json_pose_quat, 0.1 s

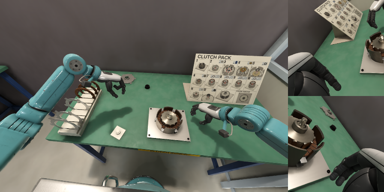R 445 -246 67, 10 6 -99, 85 52 12, 40, tips 15 19 124, 23 74 125, 7 74 125. L 483 168 168, -12 -19 -97, -67 74 -6, 11, tips 15 -29 125, 15 -66 126, 6 -43 74. Base. Camera 135 8 546, 67 7 -74, 10 -100 0
{"right": {"position": [0.445, -0.246, 0.067], "rotation": [0.030, 0.489, 0.870, 0.050], "gripper": 0.040, "thumb": [0.015, 0.019, 0.124], "index": [0.023, 0.074, 0.125], "middle": [0.007, 0.074, 0.125]}, "left": {"position": [0.483, 0.168, 0.168], "rotation": [0.092, 0.357, -0.927, 0.067], "gripper": 0.011, "thumb": [0.015, -0.029, 0.125], "index": [0.015, -0.066, 0.126], "middle": [0.006, -0.043, 0.074]}, "base": [0.000, 0.000, 0.000]}

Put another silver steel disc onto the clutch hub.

{"right": {"index": [0.023, 0.075, 0.125], "middle": [0.007, 0.075, 0.125]}, "left": {"position": [0.479, 0.224, 0.176], "rotation": [0.108, 0.424, -0.895, 0.085], "index": [0.016, -0.066, 0.126], "middle": [0.006, -0.044, 0.074]}}
